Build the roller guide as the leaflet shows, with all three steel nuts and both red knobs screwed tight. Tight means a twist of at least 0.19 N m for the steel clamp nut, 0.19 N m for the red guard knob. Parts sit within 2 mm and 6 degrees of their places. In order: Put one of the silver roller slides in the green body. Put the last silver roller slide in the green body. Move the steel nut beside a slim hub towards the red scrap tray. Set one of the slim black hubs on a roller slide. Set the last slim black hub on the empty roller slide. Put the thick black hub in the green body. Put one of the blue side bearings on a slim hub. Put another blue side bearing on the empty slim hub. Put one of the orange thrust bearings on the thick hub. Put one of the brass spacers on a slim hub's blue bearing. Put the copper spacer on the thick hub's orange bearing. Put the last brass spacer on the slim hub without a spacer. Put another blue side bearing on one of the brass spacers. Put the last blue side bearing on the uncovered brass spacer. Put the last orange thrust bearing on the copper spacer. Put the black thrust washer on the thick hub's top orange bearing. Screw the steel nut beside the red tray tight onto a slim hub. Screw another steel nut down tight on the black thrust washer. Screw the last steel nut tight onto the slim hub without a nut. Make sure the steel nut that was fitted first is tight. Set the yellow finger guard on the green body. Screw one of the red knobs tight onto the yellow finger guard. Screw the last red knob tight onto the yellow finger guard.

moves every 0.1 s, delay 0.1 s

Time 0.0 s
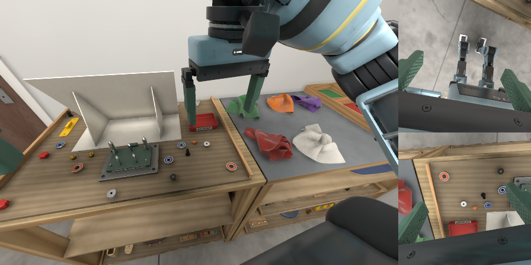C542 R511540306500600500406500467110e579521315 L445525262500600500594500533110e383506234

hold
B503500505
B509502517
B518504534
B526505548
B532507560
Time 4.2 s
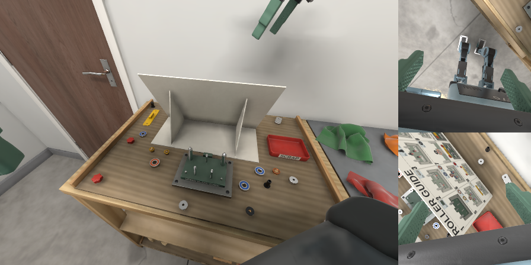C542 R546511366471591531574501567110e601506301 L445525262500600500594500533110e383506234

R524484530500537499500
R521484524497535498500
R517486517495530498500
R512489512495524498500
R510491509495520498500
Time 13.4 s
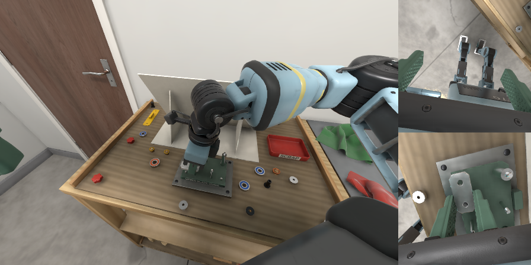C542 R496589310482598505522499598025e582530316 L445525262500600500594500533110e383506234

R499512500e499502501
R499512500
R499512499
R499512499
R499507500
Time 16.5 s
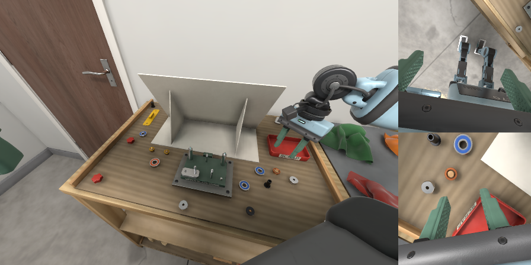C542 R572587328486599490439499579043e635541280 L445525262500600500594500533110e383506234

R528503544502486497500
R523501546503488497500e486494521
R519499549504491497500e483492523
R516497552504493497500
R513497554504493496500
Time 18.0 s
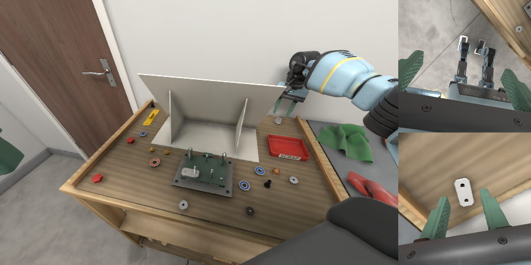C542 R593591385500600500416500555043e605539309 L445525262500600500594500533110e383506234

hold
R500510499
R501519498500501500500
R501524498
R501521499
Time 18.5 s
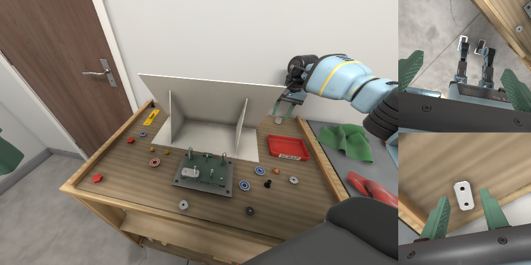C542 R593597384500600500417500555043e606542308 L445525262500600500594500533110e383506234

R501516499
R501511499
hold
R500501500
hold
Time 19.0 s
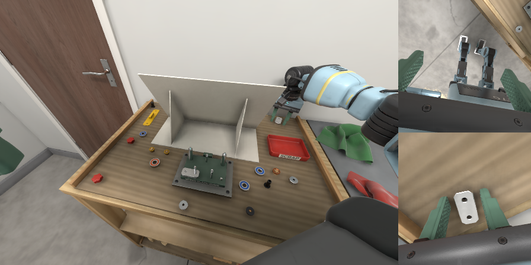C542 R594603384500600500417500555043e607544308 L445525262500600500594500533110e383506234

hold
R500500500500500500460
R500500500500500500460
R500500500500500500464
hold
hold
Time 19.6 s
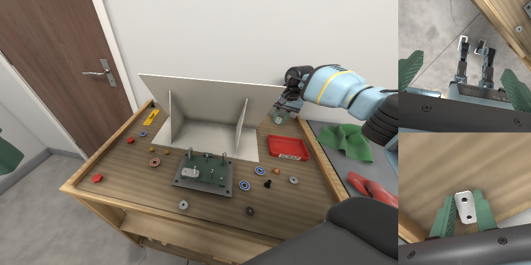C542 R594603384500600500417500555025e607544308 L445525262500600500594500533110e383506234

hold
R500494500
R499484500
R497478492499501500500e507488495
R495478476498502501500e522487485
R492482462498503502500
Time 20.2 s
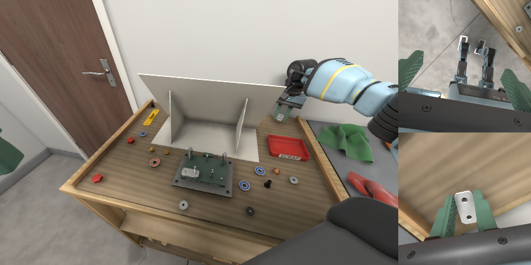C542 R592595379500600499417500556025e612540304 L445525262500600500594500533110e383506234

R491488453497504502500
R489492450497505502500
R487494448497506502500
R485495449497508503500
R483496450496510503500
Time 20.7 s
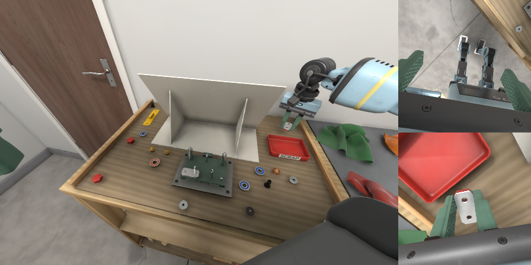C542 R586590353496600496424499565025e628540289 L445525262500600500594500533110e383506234

R479496451496512503500
R475496454496515503500
R472496457497517503500
R470495461498517503500
R468494466498518502500
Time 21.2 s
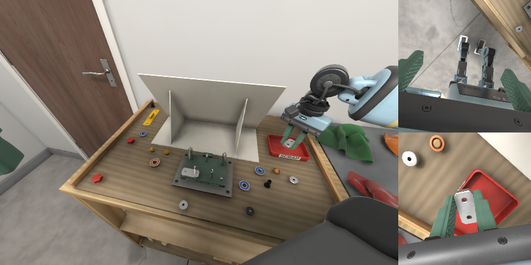C542 R572588329490599494445499583025e635542280 L445525262500600500594500533110e383506234

R465492470498518502500
R500500500500500500500
hold
hold
hold
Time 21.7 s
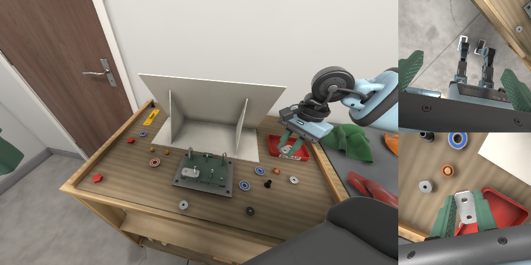C542 R569587325488599494451500587025e635542280 L445525262500600500594500533110e383506234

hold
R498499499 L499501500
R492497493500503500500 L496504500
R482495485500507499500 L492508499
R468492481501511498500 L488511499e490505488
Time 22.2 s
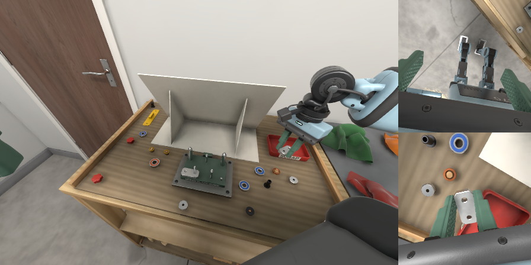C542 R565586322489599495455500589025e634541281 L444527262500600500594500533110e381508233

R457489481501514497500 L485513499e488503482
R452488484501516497500 L483515499e488507484
R450488486501518497500e465485536 L483516499
R450488488500519497500e461482536 L484516499
R449488490500519497500e456481535 L484515498
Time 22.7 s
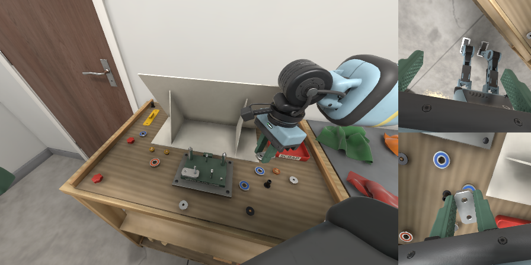C542 R540580313494600499485500599025e618535299 L435535261500600500594500533110e375512225

R449489490500519497500 L483515498
R448490490500519497500 L484513499e491509486
R450491490500517498500 L487512500e493505486
R456494490500514498500 L490509500e495502488
R472504494500509499500 L494505500e497502493
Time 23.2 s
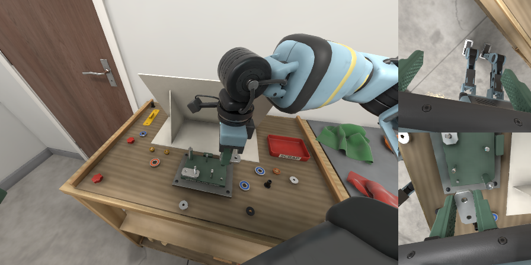C542 R513575308500600500517500599025e590526313 L428542261500600500594500533110e371517218

R487513498500505500500 Le499500497
R497512500
hold
R501501499
hold
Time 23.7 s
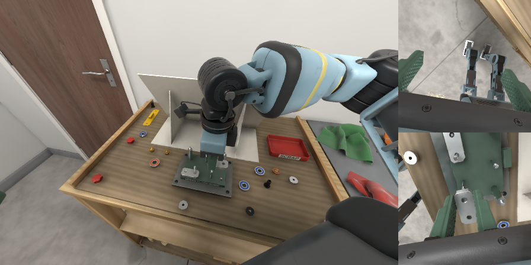C542 R509579307500600500521500598025e586527315 L427543261500600500594500533110e370517217

R500500500
hold
R500501500
R500507500500501500500
R501513500500502500500
R501514500
R501513500
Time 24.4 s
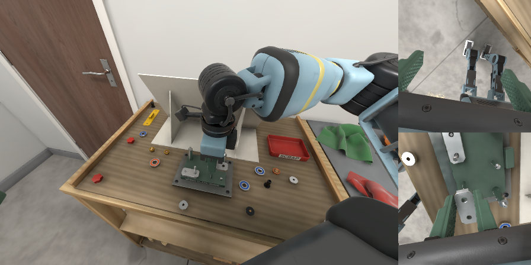C542 R510583307500600500523500597025e586530315 L427543261500600500594500533110e370517217

R500513499
R500513499
R500512500
R500512500
R500513500
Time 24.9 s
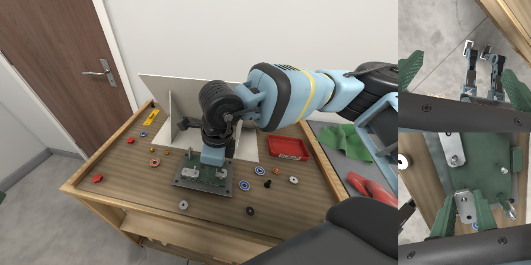C542 R510590307500600500523500597025e586533316 L427543261500600500594500533110e370517217

R500513500
R500513500
R500511500e498501500
R500507500e499499500
Re500500500
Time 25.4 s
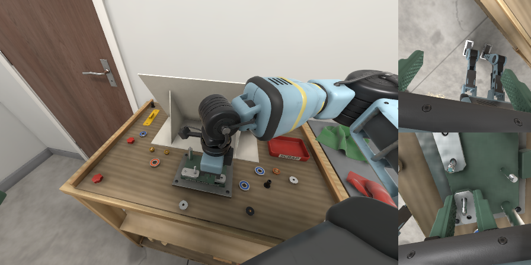C542 R510597307500600500523500597025e586536316 L427543261500600500594500533110e370517217

hold
hold
R500501500500500500515
R500501500500500500511
hold
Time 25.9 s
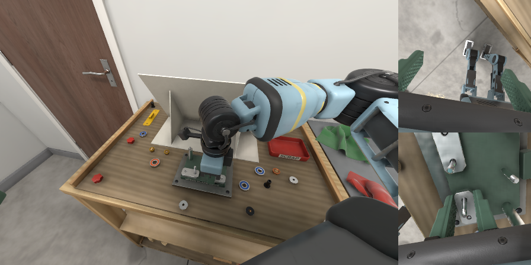C542 R510596307500600500523500597036e586536316 L427543261500600500594500533110e370517217

hold
R500498500
R500490500
R502479501
R508470504
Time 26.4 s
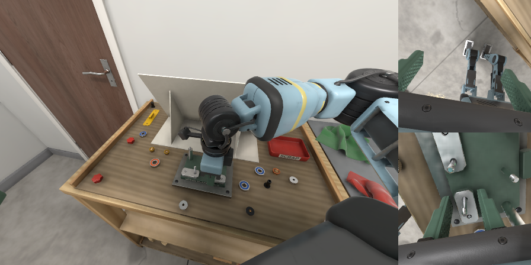C542 R510593307500600500523500597036e587533316 L427543261500600500594500533110e370517217

R516467508
R524469512
R528473513
R525480511
R519487508
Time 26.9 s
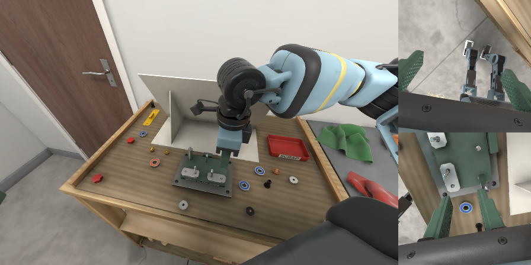C542 R521577312500600500523500597036e599529310 L427543261500600500594500533110e370517217

R511494504
R503498501
hold
hold
B500500501
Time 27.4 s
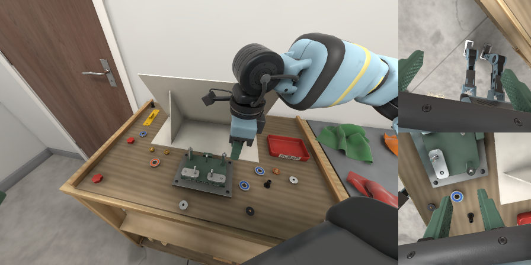C542 R525575313500600500523500597036e601529309 L427543261500600500594500533110e370517217

B496496508
B490488520
B484480535
B480473546
B477469552
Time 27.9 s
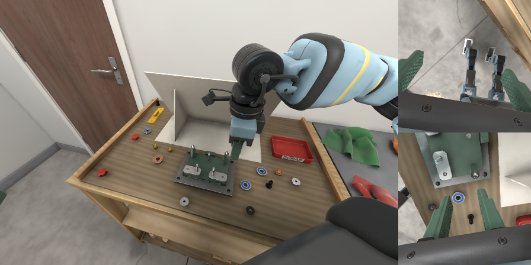C542 R525575313500600500523500597036e601529310 L427543261500600500594500533110e372517214

B476469553
B477470551
B480474545
B485481534
B491489520
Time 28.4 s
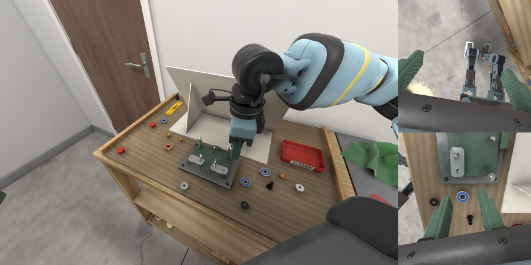C541 R524575314500600500523500597036e600529310 L427542261500600500594500533110e370517216

hold
hold
hold
hold
hold
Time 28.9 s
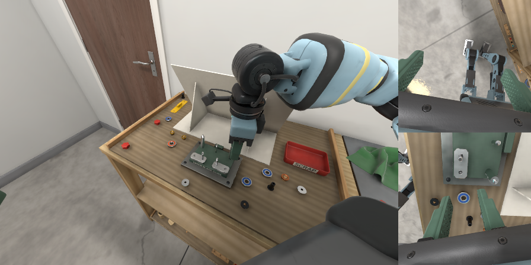C542 R525575313500600500523500597036e601529309 L427543261500600500594500533110e371517217

hold
hold
R511504500500495498505
R524508500499489497500
R533510499499485496500
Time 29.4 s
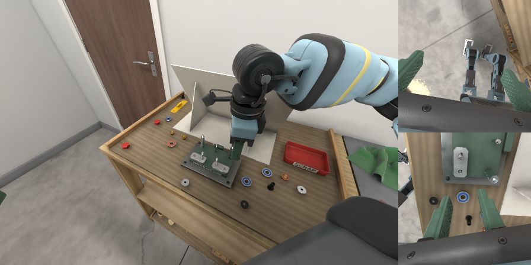C542 R528576313502600500518500598041e605530307 L427543261500600500594500533110e370517217

R538511498500484495500
R540512498500483495500
R539512499500482495500
R540511501500482495500
R541510502501482496500
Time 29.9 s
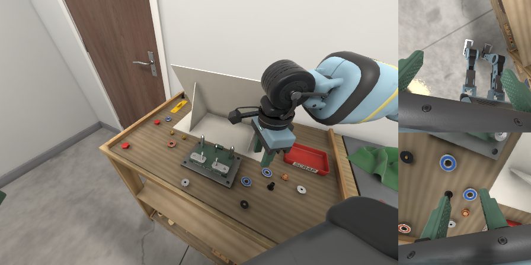C542 R548582313510599502485500599041e620536297 L427543261500600500594500533110e370517217

R541509504501483497500
R542508506501482497500
R545506510500482499500
R548505513498483502500
R546502518496486506500
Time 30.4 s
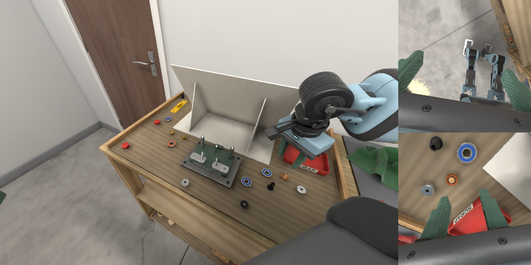C542 R572587317512599506454500589041e636542278 L427543261500600500594500533110e370517217

R541498523494490510500
R531496524492495513500
R521494524491500514500
R513492523491504514500
R509490522491506514500
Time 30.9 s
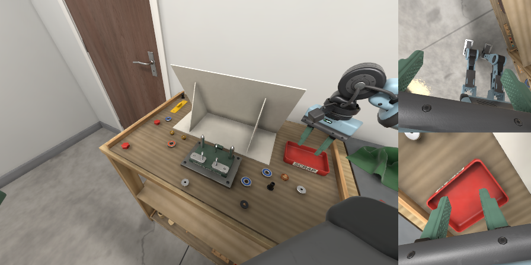C542 R590585329490599493445500583041e640543271 L427543261500600500594500533110e370517217

R506490522492507514500
R504490522493508514500
R501490523493510514500
R498490524494511513500e491495515 Le500500500
R496490525495511512500
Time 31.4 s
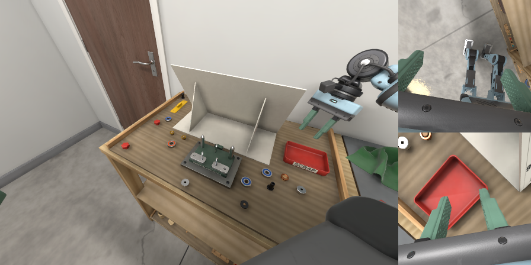C542 R592579341461591483459500591041e636542279 L427543261500600500594500533110e370517217

R495489527496513512500
R492492531497515509500
R489493534499516505500
R484496534500517500500
R481498534501517496500
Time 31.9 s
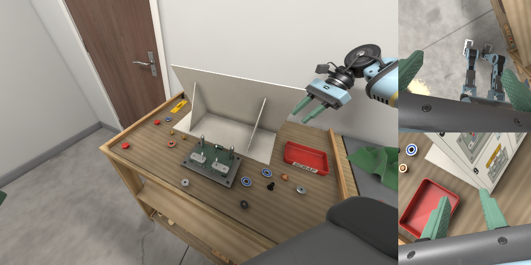C542 R588575358444582491484500599041e629540288 L427543261500600500594500533110e370517217

R480502532501517493500e486493517
R478504531500517492500e485493517
R474506533500517494500e481494519
R471509535500517497500
R469509537501518501500
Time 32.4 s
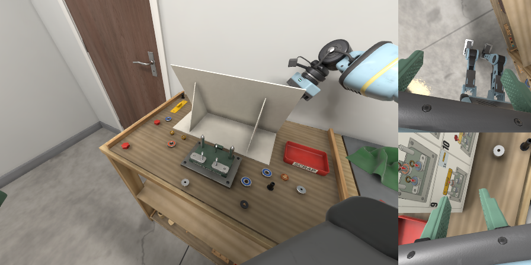C542 R575576376453588507516500599041e619537299 L427543261500600500594500533110e370517218

R468512537502518503500
R467516536502517502500
R469520532501515501500
R479522522500510500500
R490521511500506499500
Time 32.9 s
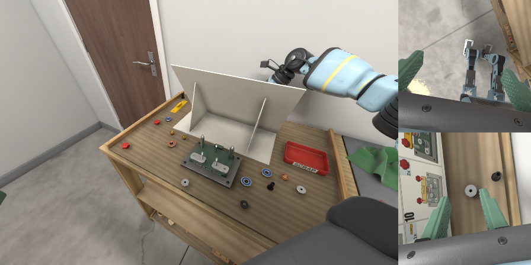C542 R558585394455586522545500589041e605540309 L427543261500600500594500533110e370517217

R497514503
hold
R501501500
hold
R500502500
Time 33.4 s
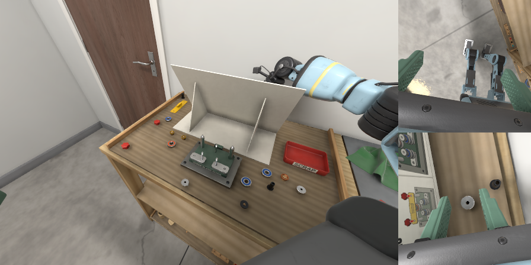C542 R557589396457587524548500588041e604541309 L427543261500600500594500533110e370517218

R499510500
R499519499
R499523500
R499522500e499506500
R499516500e499503500
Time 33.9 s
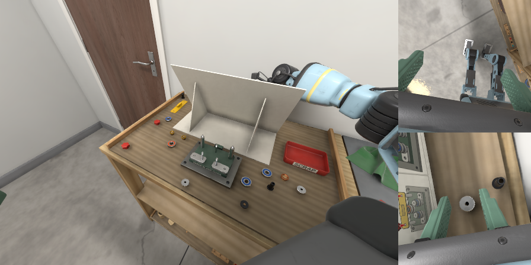C542 R556598396457587524548500588041e604545309 L427543261500600500594500533110e370517217

R500511500
R501506500
hold
R500500500
hold
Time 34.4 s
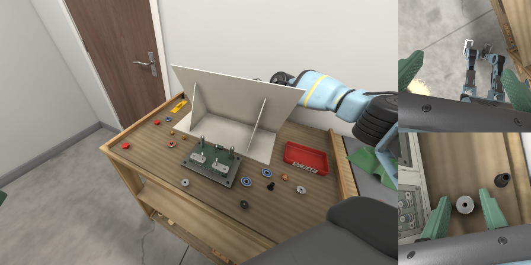C542 R556602396456587524548500588041e603546310 L427543261500600500594500533110e370517218

R500500500500500501460
hold
R500500500500500500500
R500500500
R500498500
R500488500
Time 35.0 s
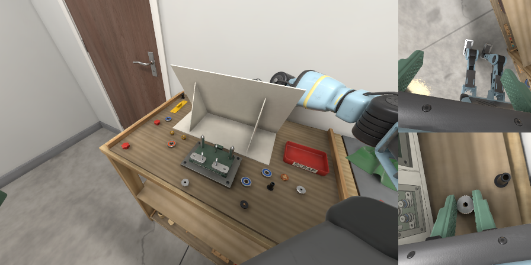C542 R556602396456587524548500588023e604546310 L427543261500600500594500533110e370517218

R502477498
R511475489500502500500
R522479480500503500500
R531485472500503500500
R536489467499504500500
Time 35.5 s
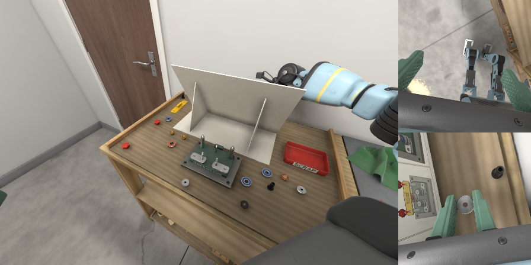C542 R563591390457587526551499586023e616541302 L427543261500600500594500533110e370517217

R538492465499505500500
R540493465500505500500
R540494465500505501500
R541496464500505501500
R537502465499504500500
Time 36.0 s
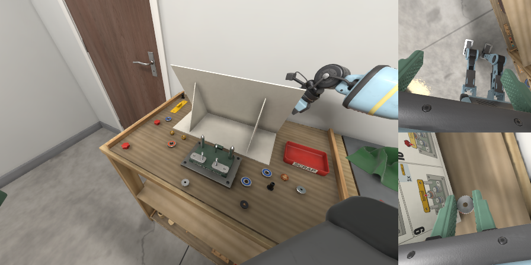C542 R584587371459586530559500581023e635543280 L427543261500600500594500533110e370517217

R531509468499504500500
R519517480
R508520492
R502514498
hold
